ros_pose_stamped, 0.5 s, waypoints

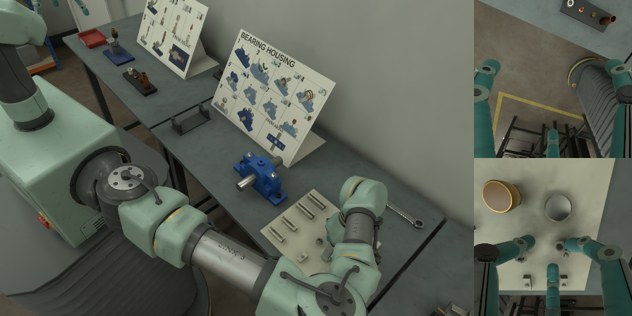R 355 -537 21, -1 0 -100, -66 -75 0, 44, tips 0 -35 146, 24 14 146, -24 13 146. L 379 554 325, 0 0 -100, 65 -76 0, 142, tips 0 82 147, 71 -41 147, -71 -41 147. Base. Camera -93 -565 792, 52 41 -75, 62 -78 0
right_pose: {position: {x: 0.3549, y: -0.5367, z: 0.0209}, orientation: {x: 0.936, y: -0.353, z: -0.002, w: 0.001}}
right_gripper: {position: 0.0439}
right_thumb: {thumb_x: 0.0000, thumb_y: -0.0355, thumb_z: 0.1461}
right_index: {index_x: 0.0235, index_y: 0.0136, index_z: 0.1457}
right_middle: {middle_x: -0.0237, middle_y: 0.0135, middle_z: 0.1457}
left_pose: {position: {x: 0.3788, y: 0.5538, z: 0.3247}, orientation: {x: 0.938, y: 0.346, z: -0.001, w: 0.001}}
left_gripper: {position: 0.1421}
left_thumb: {thumb_x: 0.0000, thumb_y: 0.0820, thumb_z: 0.1466}
left_index: {index_x: 0.0711, index_y: -0.0410, index_z: 0.1465}
left_middle: {middle_x: -0.0711, middle_y: -0.0410, middle_z: 0.1465}
base: {forward: 0.0000, left: 0.0000, turn_left: 0.000}

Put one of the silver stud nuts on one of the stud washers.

right_pose: {position: {x: 0.3545, y: -0.5369, z: 0.0157}, orientation: {x: 0.936, y: -0.353, z: -0.001, w: 0.000}}
right_gripper: {position: 0.0464}
right_thumb: {thumb_x: 0.0000, thumb_y: -0.0318, thumb_z: 0.1472}
right_index: {index_x: 0.0272, index_y: 0.0154, index_z: 0.1467}
right_middle: {middle_x: -0.0273, middle_y: 0.0152, middle_z: 0.1467}
left_pose: {position: {x: 0.3784, y: 0.5539, z: 0.3248}, orientation: {x: 0.938, y: 0.346, z: -0.001, w: 0.001}}
base: {forward: -0.0001, left: 0.0000, turn_left: 0.000}
